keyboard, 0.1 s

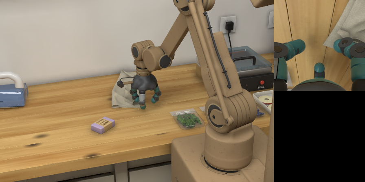R 0 848 1636, -1 100 0, 18 0 98, 56, tips 0 -38 120, 33 19 120, -33 19 119. Camera 885, -2 44 90, 100 4 0

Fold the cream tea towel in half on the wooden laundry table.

> a1 r8 w1
